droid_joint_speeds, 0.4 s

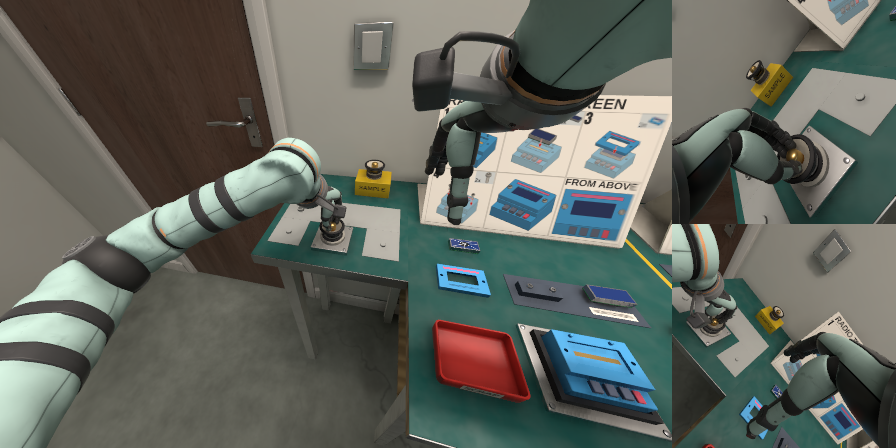R joints 136 66 -75 117 -123 111 -134, 471 -87 242, 0 0 -100, 100 0 0, 81, tips 13 -10 103, 18 89 104, 3 89 105. L joints 85 46 -47 102 86 -103 82, 604 70 57, 0 0 -100, -96 29 0, 13, tips 13 -27 105, 20 -53 106, 6 -51 106. Torso joints 130. Camera 236 10 390, 74 10 -67, 10 -99 -3

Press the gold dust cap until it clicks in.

[0.00, 0.00, 0.00, 0.00, 0.00, 0.00, 0.00, 0.00, 0.000, 0.000, 0.000, 0.000, 0.000, 0.000, 0.000, 0.000, 0.000, 0.01, 0.00, 0.00, -0.01, 0.01, -0.01, 0.00, 0.87, 0.000, 0.002, -0.002, 0.001, -0.006, -0.001, 0.000, -0.007, -0.001, 0.000]
